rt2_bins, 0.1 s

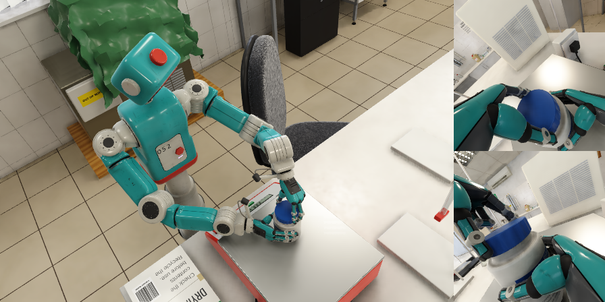R 481 115 181, 20 97 -14, 98 -20 0, 63, tips 11 -8 81, 15 77 79, 2 67 82, -8 66 81, -18 68 68. L 483 116 230, -1 -26 -97, -100 3 0, 57, tips 10 3 83, 15 -65 84, 4 -63 83, -6 -26 38, -14 -26 35. Camera 869 -205 1001, -62 31 -72, 58 80 -16

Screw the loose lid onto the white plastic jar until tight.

0 128 128 128 128 128 128 34 128 128 128 128 128 128 128 128 128 128 128 128 128 128 128 128 128 128 128 128 109 86 128 128 128 128 128 128 128 128 128 128 128 128 128 128 128
